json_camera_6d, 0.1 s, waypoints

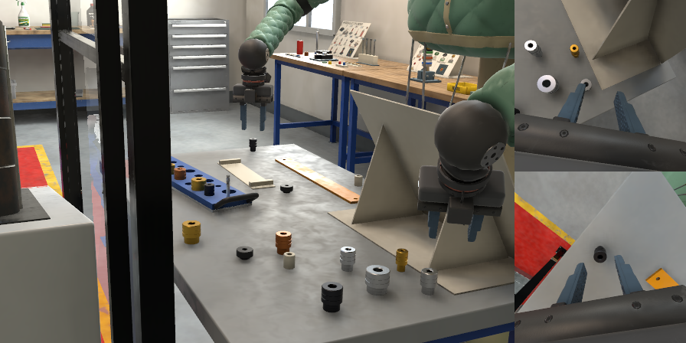R -12 -134 1924, -1 96 27, 98 7 -21, 43. L 292 88 980, 12 64 76, 97 7 -21, 45. Base. Camera 462, 1 -96 -27
{"right": {"position": [-0.012, -0.134, 1.924], "rotation": [0.221, -0.261, 0.940, 0.975, 0.067, -0.211], "gripper": 0.043}, "left": {"position": [0.292, 0.088, 0.980], "rotation": [0.188, -0.763, 0.618, 0.975, 0.069, -0.212], "gripper": 0.045}, "base": [0.000, 0.000, 0.000]}

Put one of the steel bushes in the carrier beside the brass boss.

{"right": {"position": [-0.011, -0.134, 1.923], "rotation": [0.219, -0.252, 0.943, 0.976, 0.066, -0.209], "gripper": 0.043}, "left": {"position": [0.274, 0.117, 1.020], "rotation": [0.199, -0.763, 0.615, 0.972, 0.073, -0.224], "gripper": 0.045}, "base": [0.000, 0.000, 0.001]}
